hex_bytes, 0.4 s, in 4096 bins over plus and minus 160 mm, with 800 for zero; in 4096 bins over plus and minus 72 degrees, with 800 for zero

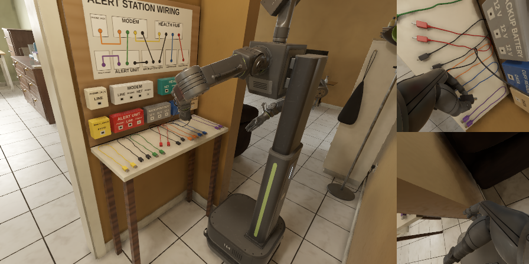R 407 568 1303, -61 33 -72, -38 68 63, 81, tips 13 -10 103, 18 89 104, 3 89 105, -11 90 102, -24 88 86. L -28 423 1097, 38 25 89, 31 -94 13, 4, tips 11 -27 104, 14 -50 106, 6 -37 53, -9 -36 47, -18 -35 42. Base. Camera 1386, 3 44 90, 100 -7 0

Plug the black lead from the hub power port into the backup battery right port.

800800800800800800000800800800800800800800800800800800800800800800B7C5EE9617C49E56DBFFF800800800800800800800800800800800800800800800800800800
